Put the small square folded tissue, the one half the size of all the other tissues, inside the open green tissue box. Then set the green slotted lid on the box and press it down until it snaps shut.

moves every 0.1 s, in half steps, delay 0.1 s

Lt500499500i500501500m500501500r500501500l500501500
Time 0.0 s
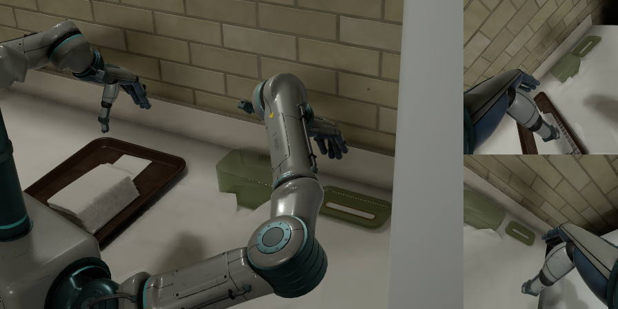C531 R528697565500600500566500575093t515490622i521603619m504605623r487605619l472601598e510666460 L437685604501600500433500426093t515510622i521397619m504395623r487394619l472398598e336659592

L495510513500498500500t500488500i500511503m500512500r500512500l500508504
L488524534500496500500e492538519
L480540555500494500500t500489500i500508502m500512500r500511500e489564529
L472552570500492500500t500488500i500509502m500511500r500510500l500505502e485570524
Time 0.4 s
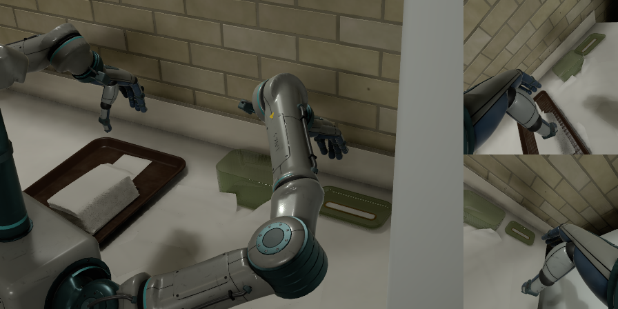C531 R528697565500600500566500575093t515490622i521603619m504605623r487605619l472601598e510666460 L435688609501600500434500424079t515500622i521406622m504406623r487405620l472405602e335662594

L468556578500492500500t500489500i500512501m500512500r500511500l500506502e479562512
L469558580500490500500t500490500m500512500r500511500e476554505
L468558578500490500500t500494500i500505500m500505500r500504500l500504502e482548502
L470558578502490500500t500495500i500504500m500504500r500504500l500503501
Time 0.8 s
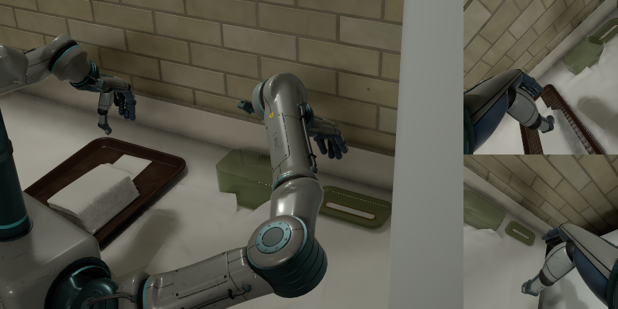C531 R528697565500600500566500575093t515490622i521603619m504605623r487605619l472601598e510666460 L429701626501600499440500420054t515488622i521418623m504419623r488417620l472411604e331676597

L469560582502490502500t500502500i500504500r500503500l501508502
L469558580502490502500t501488498i500512500m500507499
L469558580500490500500t500499500i500501500m500501500
L470556578500492500500t500499500i499500500l500500501
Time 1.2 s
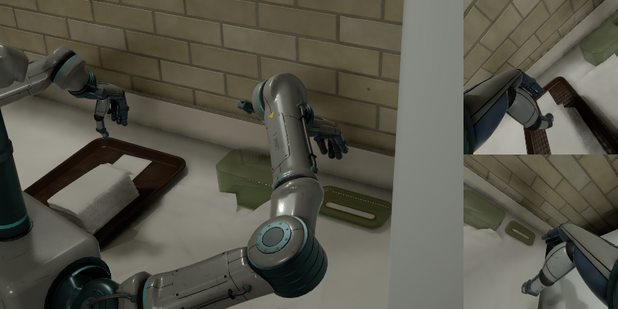C531 R528697565500600500566500575093t515490622i521603619m504605623r487605619l472601598e510666460 L422714643500600500446500416042t516481622i521426623m504424623r488421620l473419606e327685597

L469558580502490500500i500495500m500497500l500502501
L469558580502490500500
L470556576502490500500l500501500
L474552569502492500500
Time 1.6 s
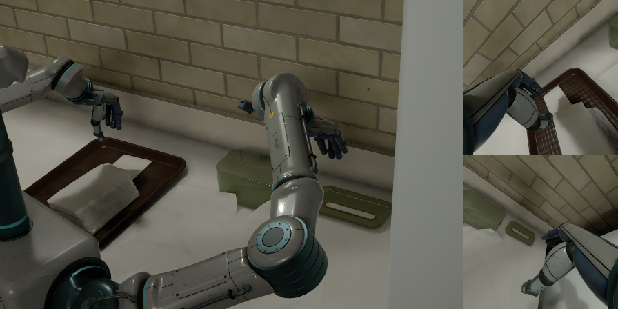C531 R528697565500600500566500575093t515490622i521603619m504605623r487605619l472601598e510666460 L415727661500600499452499412047t515484622i521422623m504421623r488421620l473421607e327688597

L478542559502494500500
L487530542500494498500
L493516525
hold
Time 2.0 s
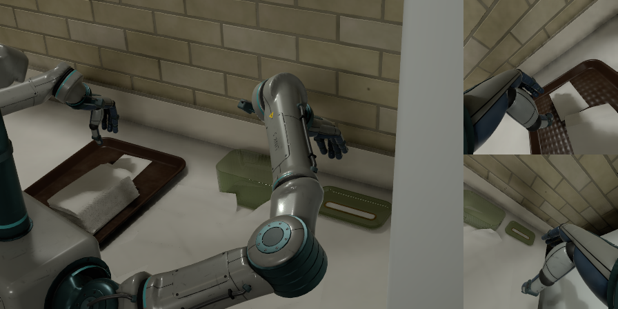C531 R528697565500600500566500575093t515490622i521603619m504605623r487605619l472601598e510665460 L410736672500600499457499410047t515484622i521422623m504421623r488421620l473420607e329687598

L500500502502500500500
hold
hold
L508512499
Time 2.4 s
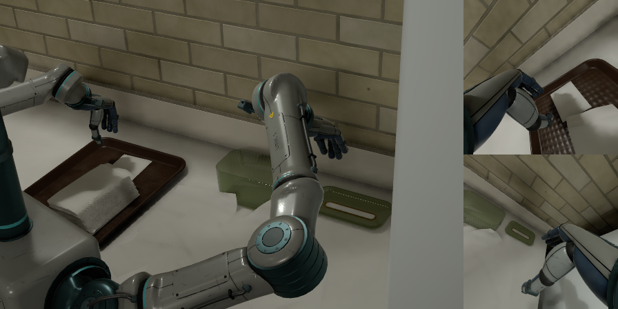C531 R528697565500600500566500575093t515490622i521603619m504605623r487605619l472601598e510665460 L410736673500600500457500410047t515484622i521422623m504421623r488421620l473420607e330687599

L520534502500502500500
L528550503500504500500
L530556503500504500500
L530554501500504500500
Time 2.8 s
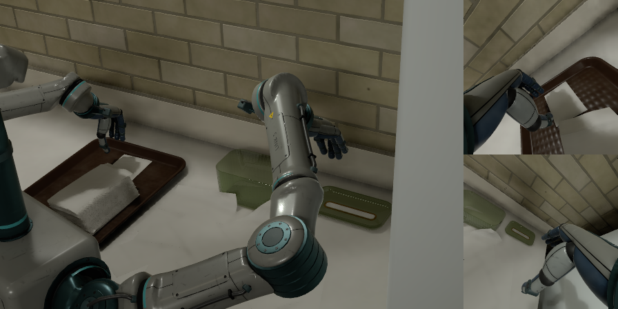C531 R528697565500600500566500575093t515490622i521603619m504605623r487605619l472601598e510665460 L415744673500600500455500411047t515484622i521421623m504421623r488421620l473420607e333685600

L528550501500504500500
L524544501
L516532500500502498500
L510522501
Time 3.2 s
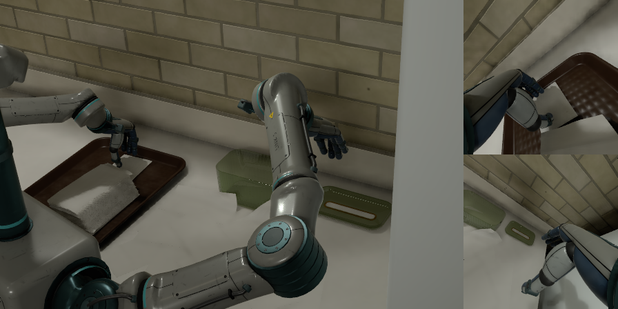C531 R528697565500600500566500575093t515490622i521603619m504605623r487605619l472601598e510665460 L420754674500600500453499412047t515484622i521421623m504421623r488421620l473420607e339683604

L506516501
L502516500
L500516500
L500512500
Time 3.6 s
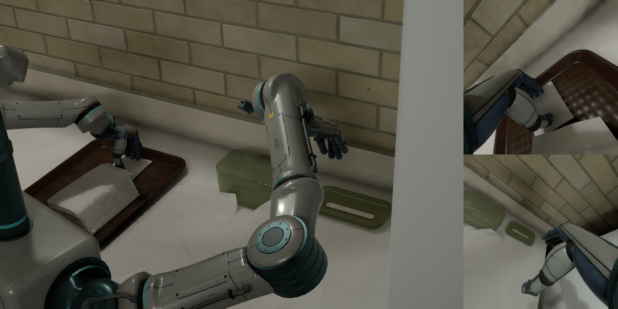C531 R528697565500600500566500575093t515490622i521603619m504605623r487605619l472601598e510665460 L421758674500600500452500412047t515484622i521421623m504421623r488421620l473420607e341684605

L500506500
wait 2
Lt500499500i500501500m500501500r500502500l500501500
L498502500t500495500i500505500m500505500r500505500l500505501
Lr500505500l500504501
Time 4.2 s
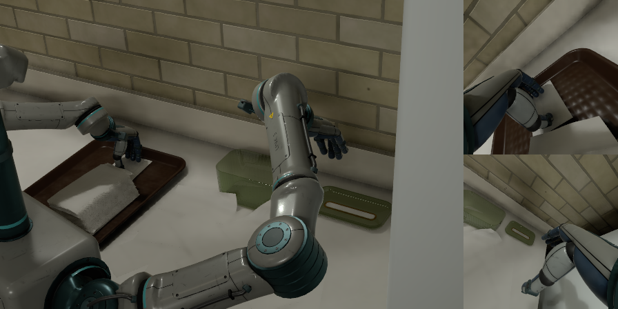C531 R528697565500600500566500575093t515490622i521603619m504605623r487605619l472601598e510665460 L421759674500600500452500412047t515484622i521422623m504421623r488421620l473420607e342684605

Li500506500m500504500r500506500
Lt500496500i500506500m500504500r500506500l500504500
Lt500496500i500506500m500504500r500506500l500505500
Lt500496500i500506500m500504500r500506500l500506500
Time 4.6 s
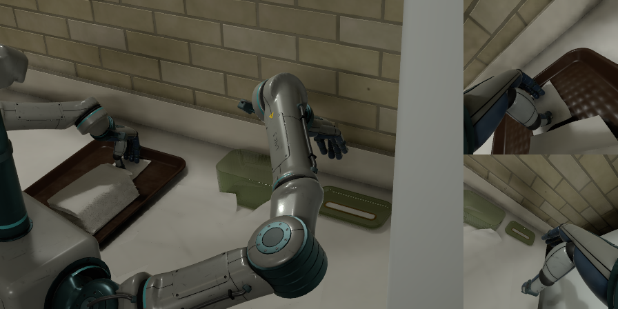C531 R528697565500600500566500575093t515490622i521603619m504605623r487605619l472601598e510666460 L421759673500600500452500412037t515479622i521428623m504427623r488428620l473425608e342684605

L500502502t500496500i500506500m500504500r500506500l500507500
Lt500495500i500506499m500504500r500506500l500507500
Li500506499m500504500r500506500
L500500500t500495500i500505499m500504500r500506500l500505500
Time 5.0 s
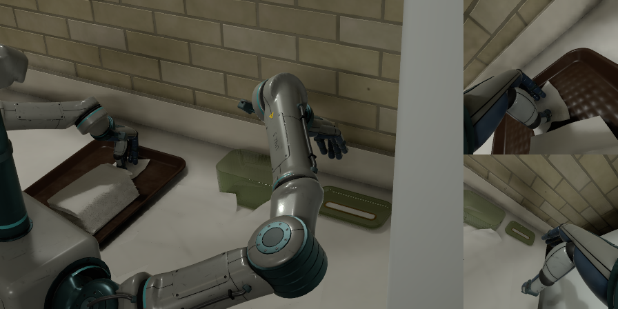C531 R528697565500600500566500575093t515490622i521603619m504605623r487605619l472601598e510665460 L421759674500600500452500412027t515475622i521436623m504432623r488436620l473433608e342684605

Lt500495500i500502500m500504500r500506500
Lt500495500m500504500r500506500l500504500
Lt500495500i500501500m500504500r500506500
Lt500495500i500503499m500504500r500506500l500503500
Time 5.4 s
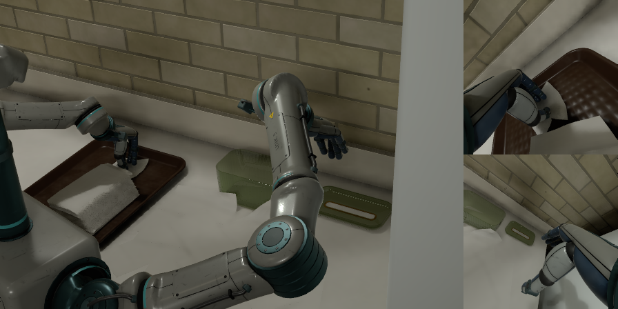C531 R528697565500600500566500575093t515490622i521603619m504605623r487605619l472601598e510665460 L421759674500600500452500412017t515470622i521440622m504437623r488443620l473438608e342684605

Lt500495500i500504499m500504500r500506499l500503500
Lt500495500m500504500r500506499l500503500
Lt500495500i500498501m500504501l500504500
Lt500495500m500504500r500502500l500504499
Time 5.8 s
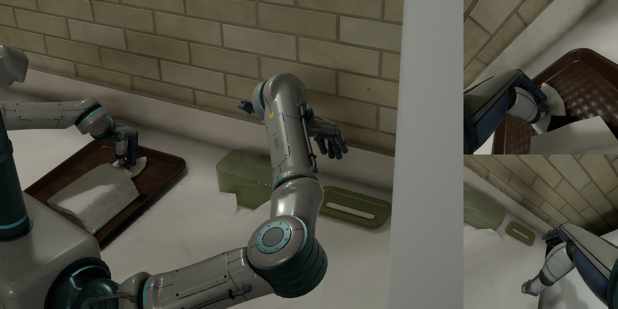C531 R528697565500600500566500575093t515490622i521603619m504605623r487605619l472601598e510665460 L421759674500600500452500412007t515464622i521443621m504441623r488450619l473442608e342684605

Lt500495500i500498501m500505500l500504499
Lt500495500i500504499m500506500
Lt500495500m500505500l499500500
Lt500495500i500504499m500505500l500499501
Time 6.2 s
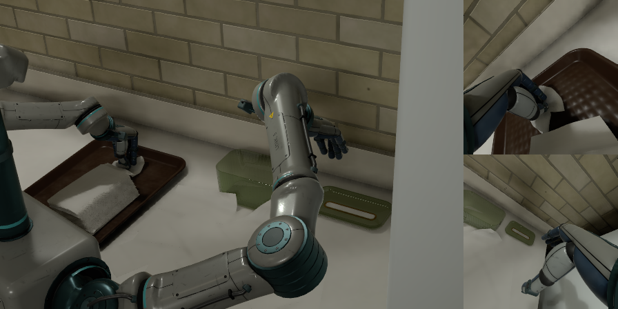C531 R528697565500600500566500575093t515490622i521603619m504605623r487605619l472601598e510665460 L421759674500600500452500412000t515459622i521442622m504447623r488452619l473446607e342684605

Lt500495500i500503499m500504500
Li500503499
Ll500504499
Li500501500
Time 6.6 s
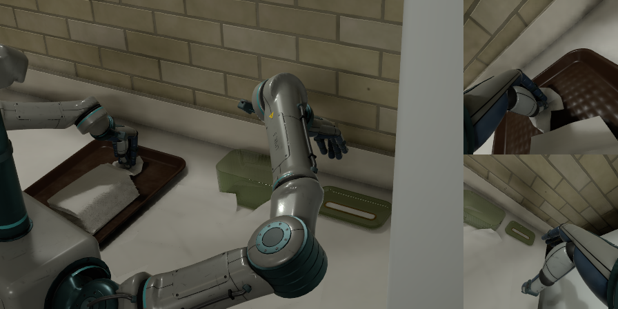C531 R528697565500600500566500575093t515490622i521603619m504605623r487605619l472601598e510665460 L421758674500600500452500412000t515456623i521445621m504450624r488452619l473445607e342684605

Li500498501l500504499
Li500502500
L500494500i500504499
L500482500
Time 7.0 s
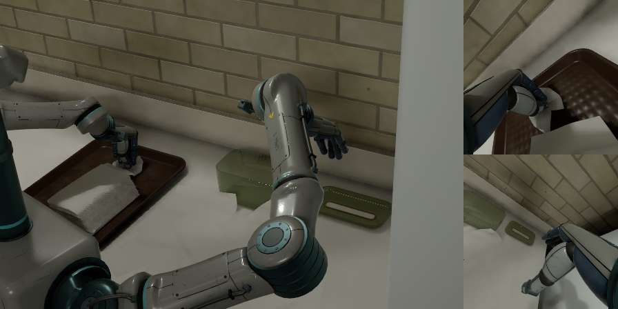C531 R528697565500600500566500575093t515490622i521603619m504605623r487605619l472601598e510665460 L421758674500600500452500412000t515456623i521444621m504450624r488452619l473450606e342684605

L504468500i500505498
L508458497i500505498
L509450493
L511442493t500500498i499497501m500498499r500496500l500496501
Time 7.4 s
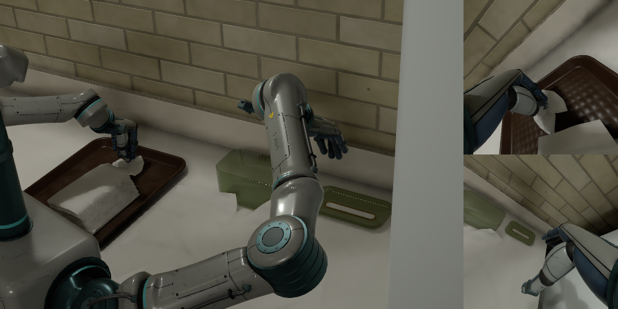C531 R528697565500600500566500575093t515490622i521603619m504605623r487605619l472601598e510665460 L422752673500600500453500412000t515456624i522447621m504450624r488452619l473450606e341683604

L511446495t502483490i498505498m501503496
L510460497t505467478i498515494m501509493
L506476497t507462472i498521490m501512492l500499500
L502490500t507465475m501511494
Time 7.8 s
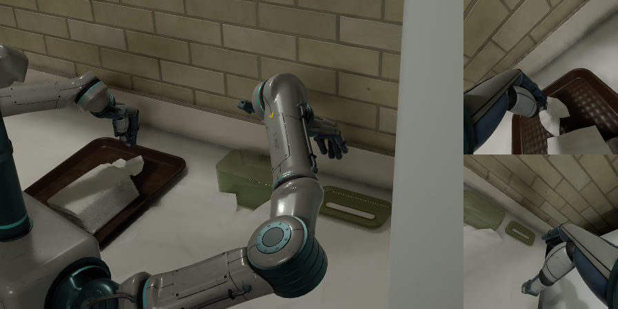C531 R528697565500600500566500575093t515490622i521603619m504605623r487605619l472601598e510665460 L424741672500600500453500412000t515453621i521445621m504450622r488449619l473446607e340680603

hold
Lt507469477i497521491
Lt506472480i497519492m502507496
Lt506474481
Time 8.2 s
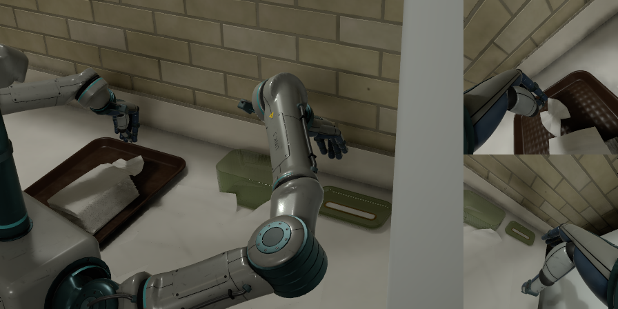C531 R528697565500600500566500575093t515490622i521603619m504605623r487605619l472601598e510665460 L425740672500600500452500412000t514448619i522444621m503453621r488448619l473446607e341679603

Lt506476483i499519492m502506497
Lt507472480i499521491m502507496
Lt508470478i499523490m502508496
L500502500500498500500t507472479i499522491m502507496
L498508500502490500500t504488491i498510496m501498499r499492501l498492501
L494514503502482502500t500517502i499490501m499479502r499479502l498482501
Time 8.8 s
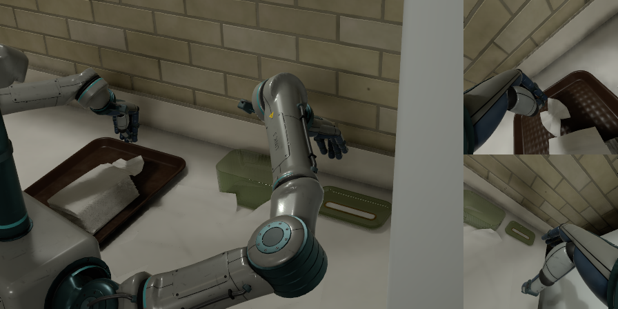C531 R528697565500600500566500575093t515490622i521603619m504605623r487605619l472601598e510665460 L425740672500600500453500412000t515447619i522443622m505452621r488448619l473446607e341679603

L492518503500474500500t500536504i501476502m499471503r500476501l500473499
L492522503500468500500t500537505i500479501m499470503r501478499l502485500
L490524503500466500500t500527502i499485500m500484500r501488498l501488498
L492522503500468500500t500511500m501493499l501494499
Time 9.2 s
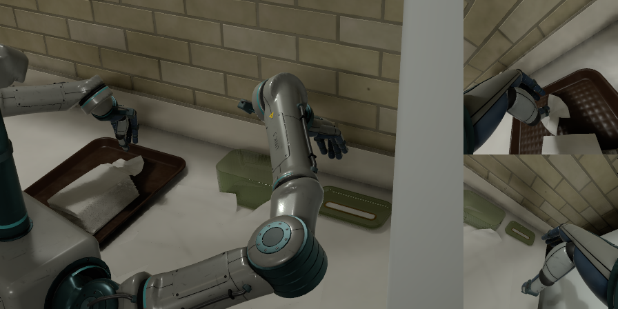C531 R528697565500600500566500575093t515490622i521603619m504605623r487605619l472601598e510665460 L423744673500600500471500404035t515475622i522424624m503426624r487424621l472423607e343678604

L492522501500468500500
L494520501500472500500i500499500
L494522503500480500500m500499500
L496524502500488502500
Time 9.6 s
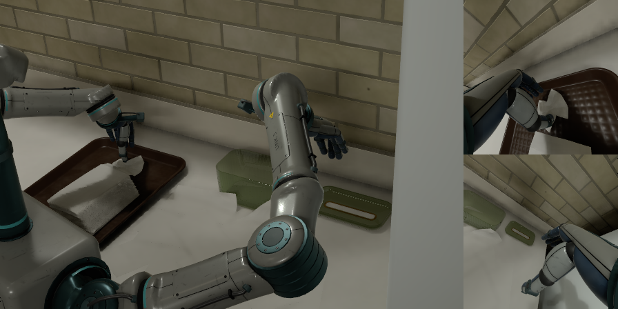C531 R528697565500600500566500575093t515490622i521603619m504605623r487605619l472601598e510665460 L421749673500600500494500400051t515486622i521419623m504419623r488419619l473417606e347677605

L498530500
L500532500
L500528500
L500522500
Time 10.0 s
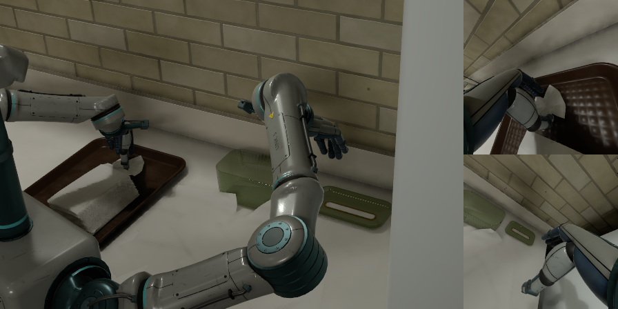C531 R528697565500600500566500575093t515490622i521603619m504605623r487605619l472601598e510665460 L421755673499600500499500400052t515486622i521419623m504419623r488419619l473417606e349678606

L500518500
L500514500
L500508500
hold
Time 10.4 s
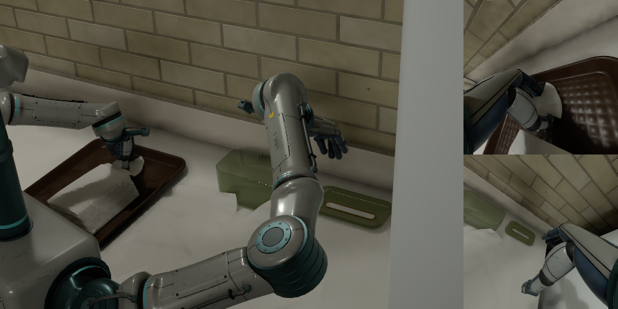C531 R528697565500600500566500575093t515490622i521603619m504605623r487605619l472601598e510665460 L421759673500600500499500400052t515486622i521419623m504419623r488419619l473417606e350679607

hold
Lt500499500i500501500m500501500r500501500l500501500
L498504500t500495500i500505500m500505500r500505500l500505501
L498502500l500504501
Li500505500m500505500r500505500l500501500
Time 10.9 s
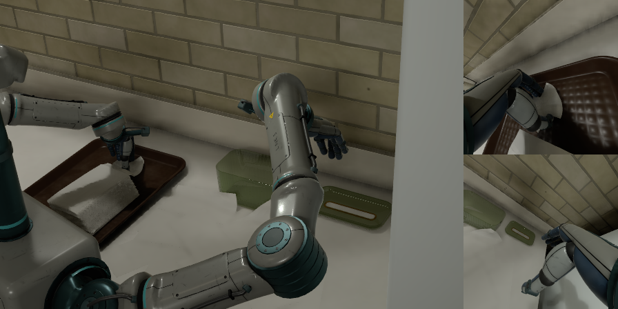C531 R528697565500600500566500575093t515490622i521603619m504605623r487605619l472601598e510666460 L421759673500600500499500400048t515485622i521421623m504422623r488421619l473420607e350679607

L500502500i500505500m500505500r500505500l500502501
Li500505500m500505500r500505500l500503501
Lt500497500i500505500m500505500r500505500l500502500
Lt500496500i500505500m500505500r500505500l500505501
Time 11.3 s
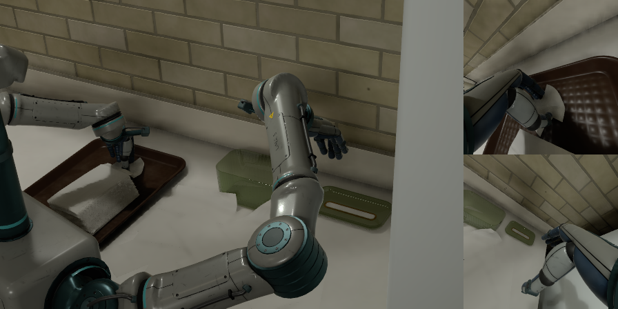C531 R528697565500600500566500575093t515490622i521603619m504605623r487605619l472601598e510666460 L421759673500600500499500400040t515482622i521428623m504428623r488428619l473423607e350679607

L500500502t500495500i500505500m500505500r500505500l500505501
Lt500494500i500505500m500505500r500504500l500505500
Lt500494500i500505500m500505500r500504500l500504500
Lt500494500i500505500m500505500r500504500l500503500
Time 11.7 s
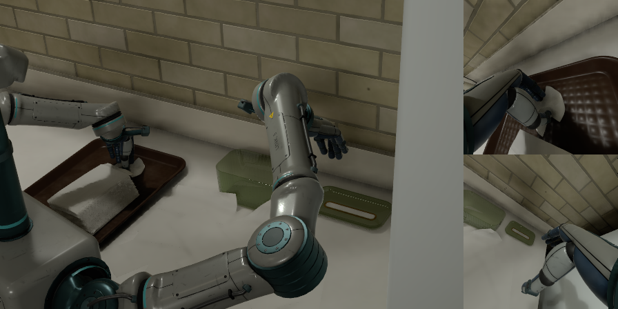C531 R528697565500600500566500575093t515490622i521603619m504605623r487605619l472601598e510665460 L421759673500600500499500400029t515478622i521433623m504434623r488433619l473428608e350679607

Lt500494500i500506500m500505500r500504500l500506500
Lt500494500i500506499m500505500r500504500l500506500
Lt500494500m500505500r500504500
Lt500494500i500505499m500505500r500504500l500505500
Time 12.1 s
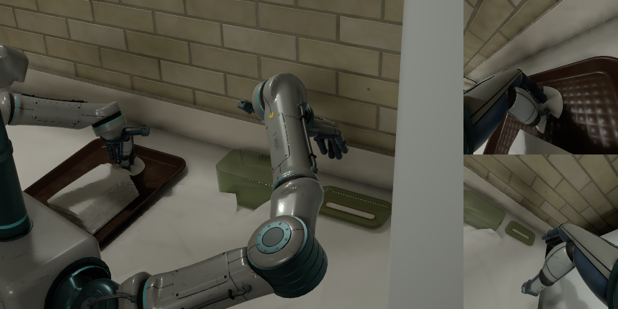C531 R528697565500600500566500575093t515490622i521603619m504605623r487605619l472601598e510665460 L421759673500600500499500400016t515471622i521440622m504440623r488438619l473434608e350679607

Lt500494500i500504499m500506500r500505500l500505500
Lt500494500i500504499m500506500r500505500
Lt500494500i500504499m500506500r500505500l500505500
Lt500494499m500506499r500505500l500505500
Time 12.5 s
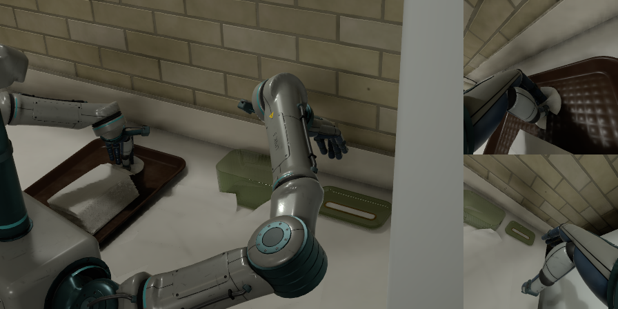C531 R528697565500600500566500575093t515490622i521603619m504605623r487605619l472601598e510665460 L421759673500600500499500400004t515465623i521445621m504447623r488444619l473439608e350679607

Lt500493499i501503499m500505499r500505500l500505499
Lt500494499i501504499m500504500r500505500l500505499
Lt500493499r500505500
Lt500497499l500501500
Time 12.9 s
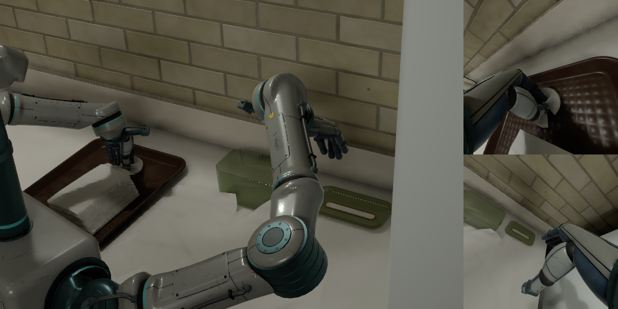C531 R528697565500600500566500575093t515490622i521603619m504605623r487605619l472601598e510665460 L421759673500600500499500400000t515462623i522447621m504451624r488450619l472446607e350679607

Lt500493498i499503499m500503499l500504499
Lt501487495i499506498m501504498
Lt502481492i498508497m501506497
L500500500t502480492i499509497
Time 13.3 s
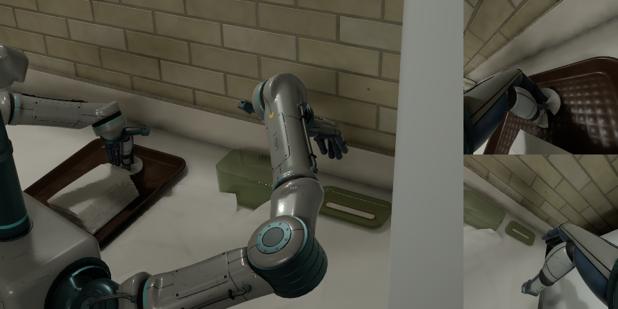C531 R528697565500600500566500575093t515490622i521603619m504605623r487605619l472601598e510665460 L421759673500600500499500400000t515461623i522448620m504451624r488452619l472450606e350679607

hold
L500492500
L500482500
L502472498
L506464497
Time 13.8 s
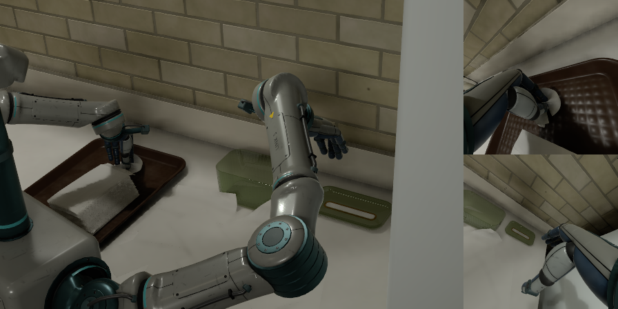C531 R528697565500600500566500575093t515490622i521603619m504605623r487605619l472601598e510666460 L421757673500600500499500400000t515461623i522448620m504451624r488452619l472450606e350678607

L508454497
L511444495
L513444492e498488496
L511454495
